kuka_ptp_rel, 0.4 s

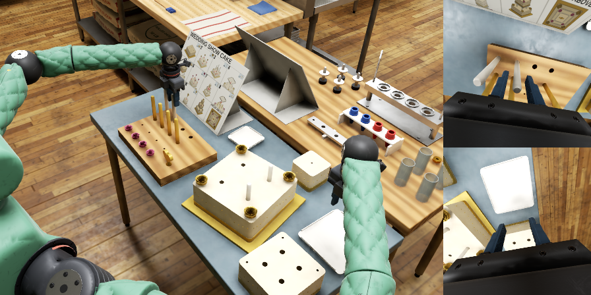R joints 113 76 -104 101 -84 96 -135, 701 -587 232, 1 0 -100, -35 -94 -1, 49. L joints 97 35 -97 80 96 -88 24, 924 198 147, 0 0 -100, -34 -94 0, 36. Torso joints 539. Base. Camera -151 -743 1151, 63 41 -66, 56 -83 1

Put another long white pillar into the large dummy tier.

L: GRIP(0.0)
